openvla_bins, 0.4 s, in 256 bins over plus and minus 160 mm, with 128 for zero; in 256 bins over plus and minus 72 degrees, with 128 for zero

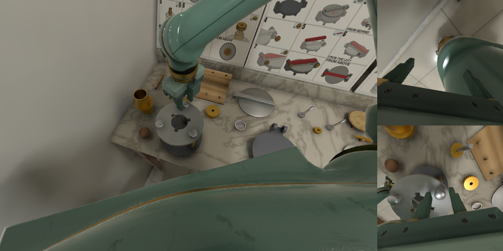R -12 -75 461, 1 43 90, 67 -67 32, 38. L -240 453 761, 0 44 90, 97 -23 11, 110. Base. Head -15 64. Camera 1351, 0 -44 -90

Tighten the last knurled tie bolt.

128 128 128 128 128 128 58 128 128 128 128 128 128 255 128 128 128 128 128
